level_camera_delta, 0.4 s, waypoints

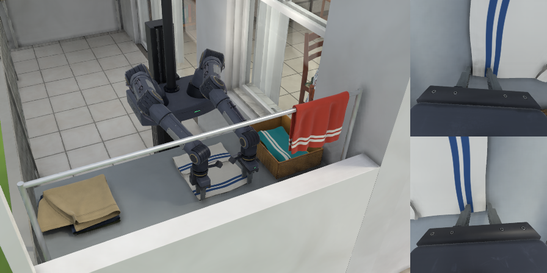R -25 1320 1325, 0 100 -1, 43 -1 -90, 36. L 185 1320 1426, 0 100 0, -44 0 90, 36. Base. Camera 2143, 0 60 80, 100 0 0

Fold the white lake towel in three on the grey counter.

R500506500 L499504501500500500501 B500500500
